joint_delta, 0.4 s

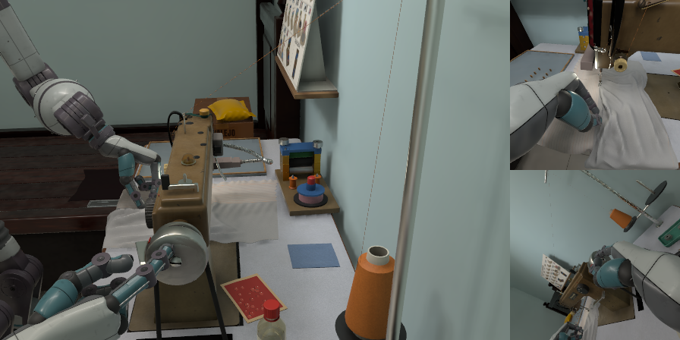R joints 17 17 41 74 100 -98 4, 531 -463 176, -2 100 6, 100 2 -1, 0, tips 44 96 117, 41 143 146, 7 50 81. L joints 12 31 -50 121 -11 -71 101, 461 7 19, 17 -46 -87, -87 -49 9, 0, tips 23 -45 153, 25 -67 154, 9 -54 91. Torso joints 558. Base. Camera 750 -984 547, -3 91 -41, 100 2 -2

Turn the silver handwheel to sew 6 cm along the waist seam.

R528510466393486476409501t500500500i501475508m500500500 L501501501495501504501500t499500500i499497501m500500500 T499 B500500499
